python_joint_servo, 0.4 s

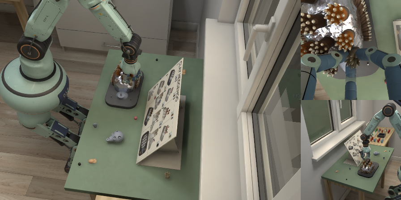R joints -1 18 119 11 38 42, 371 40 106, -9 12 -99, 65 -75 -15, 13, tips 0 -13 145, 14 9 145, -12 7 145. Torso joints 205. Base. Camera 583 -963 1210, -7 62 -78, 99 13 2
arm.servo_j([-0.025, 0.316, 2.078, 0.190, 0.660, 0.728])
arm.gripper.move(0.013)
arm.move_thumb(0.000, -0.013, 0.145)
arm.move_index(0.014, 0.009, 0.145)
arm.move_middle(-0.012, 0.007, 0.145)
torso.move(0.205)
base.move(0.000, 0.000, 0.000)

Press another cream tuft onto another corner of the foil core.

arm.servo_j([-0.026, 0.313, 2.075, 0.189, 0.667, 0.731])
arm.gripper.move(0.012)
arm.move_index(0.015, 0.009, 0.145)
arm.move_middle(-0.013, 0.008, 0.145)
